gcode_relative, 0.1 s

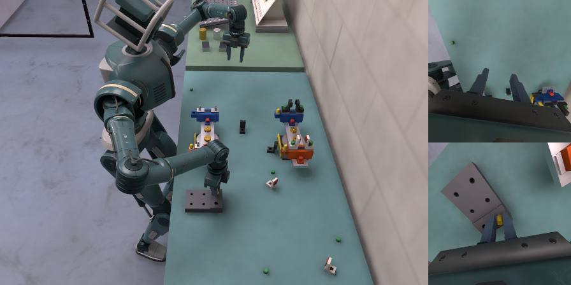R 402 -273 49, -1 0 -100, 14 99 0, 16. L 337 337 230, 1 0 -100, 100 -6 1, 47. Base. Camera 581 -1073 1110, -16 69 -70, 97 24 2

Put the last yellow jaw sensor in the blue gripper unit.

T1 G91 G1 X0.0 Y0.0 Z0.0 A0.0 B0.0 C0.0 S0.0
